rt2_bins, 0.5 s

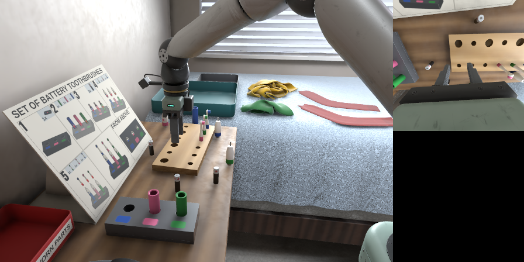R 562 -312 111, 0 0 -100, 0 -100 0, 42. Base. Camera 386 398 467, 15 -89 -43, -99 -17 -1

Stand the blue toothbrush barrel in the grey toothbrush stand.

0 129 126 124 128 128 128 157 128 128 128
